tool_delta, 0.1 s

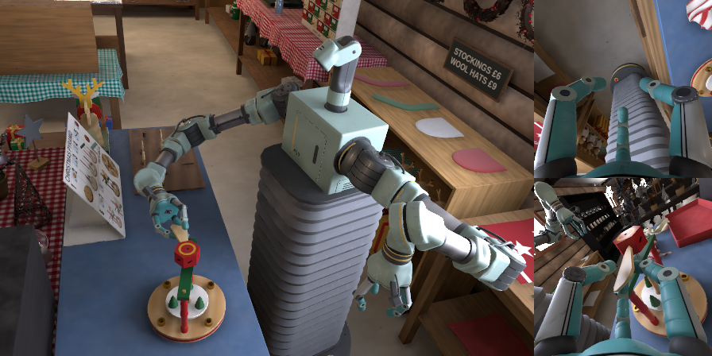R -151 840 868, 56 3 -83, -41 88 -24, 23, tips 0 -20 147, 17 10 146, -16 10 147. L 322 757 608, -2 100 0, -93 -1 -38, 55, tips 0 36 147, 31 -18 147, -30 -18 147. Base. Camera 1066, 6 59 81, 99 -10 0

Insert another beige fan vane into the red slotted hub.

R471483519494493513501t500499499i500500500m500500500 L500500500500500500499t500501499i499500499m500500499 B500500500
